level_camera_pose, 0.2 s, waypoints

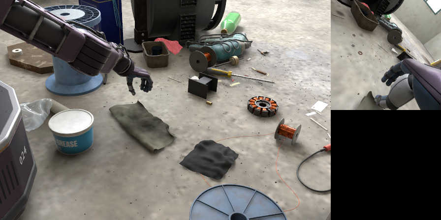R -83 576 1026, 6 100 5, 73 -8 68, 28, tips 13 18 104, 18 59 105, 3 60 105, -11 58 102, -24 62 92. Camera 636, 1 54 84, 100 -2 0
R479644507506600505573492568028t500500500i500500500m500500500r500500500l500500500

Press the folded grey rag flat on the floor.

R481653509508599507574490566018t500504500i500498500m500498500l500498500
